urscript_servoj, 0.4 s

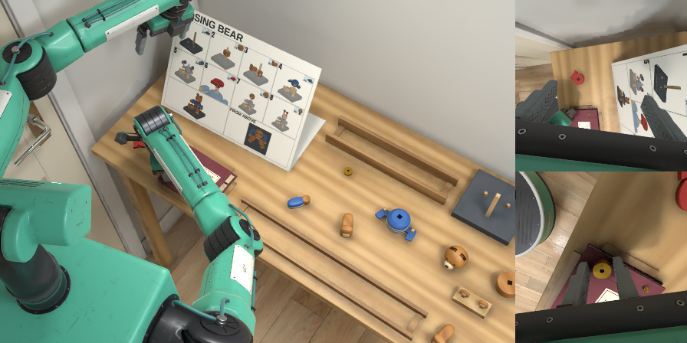R joints 46 -13 -60 55 33 -92 119, 579 159 30, 0 0 -100, 89 45 0, 31. L joints 88 15 -88 47 73 -103 -91, 779 230 287, -6 33 -94, 85 -48 -23, 110. Torso joints 765. Base. Camera -145 -461 1522, 46 23 -86, 38 -92 -4
servoj([0.8108, -0.2336, -1.0468, 0.9653, 0.5770, -1.6023, 2.0689]) # right
rq_move(183) # right
servoj([1.5352, 0.2682, -1.5425, 0.8233, 1.2688, -1.7895, -1.5915]) # left
rq_move(0) # left
set_torso([0.765])
set_base([0.000, 0.000, 0.0000])

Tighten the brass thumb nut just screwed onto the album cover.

servoj([0.8949, -0.1985, -1.2095, 0.9583, 0.7509, -1.5447, 1.1549]) # right
servoj([1.5342, 0.2686, -1.5427, 0.8242, 1.2685, -1.7886, -1.5907]) # left
set_torso([0.766])
